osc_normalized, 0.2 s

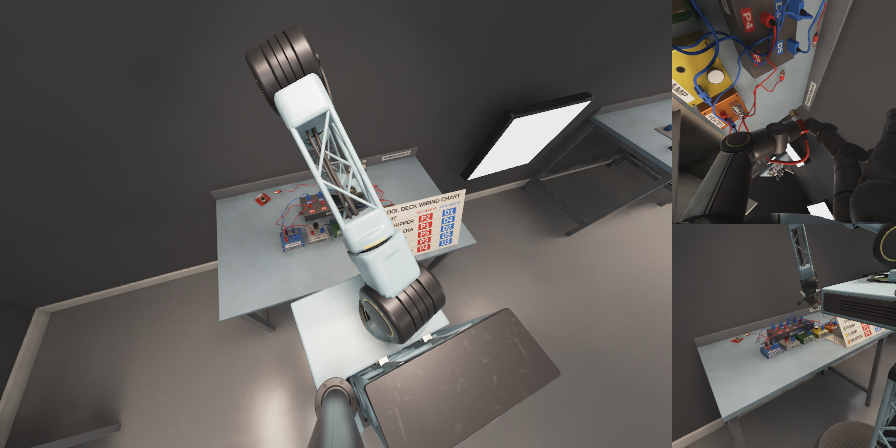R 608 -228 1070, 45 -64 -63, 74 -12 66, 6, tips 0 9 165, 30 126 155, 0 39 181, -30 125 157. Camera 3 176 1893, 49 -21 -85, -40 -92 0

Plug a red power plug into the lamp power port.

[-0.111, 0.107, -0.073, -0.014, 0.096, 0.121, 1.00, 0.000, 0.000, 0.000, 0.000, 0.000, 0.000, 0.000, 0.000, 0.000, 0.000, 0.000, 0.000]
